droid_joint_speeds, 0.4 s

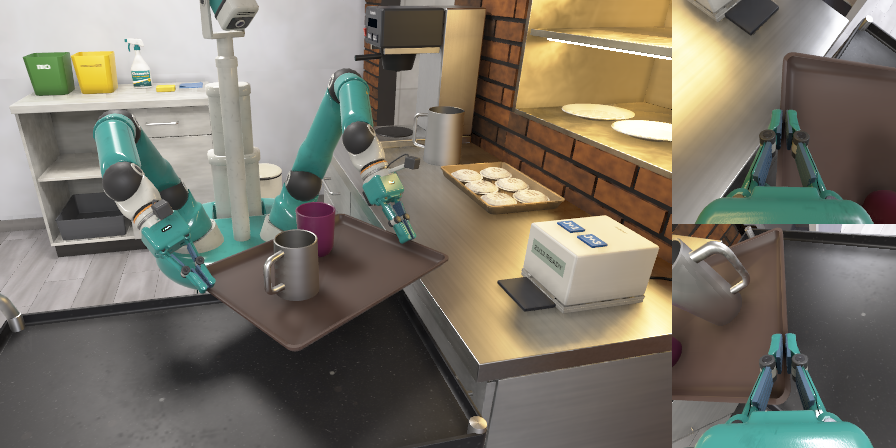R joints -8 36 69 19 40 146, 694 -77 68, 55 54 -64, 51 -82 -25, 3. L joints -3 12 98 -59 40 -111, 592 330 67, 62 29 -73, 54 -83 14, 4. Torso joints 375. Camera 1465 -13 535, -88 20 -43, 22 98 0

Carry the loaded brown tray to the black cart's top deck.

[0.20, -0.12, 0.08, -0.10, -0.14, 0.17, 1.00, -0.14, 0.50, -0.66, 0.35, 0.00, -0.54, 1.00, 0.000]
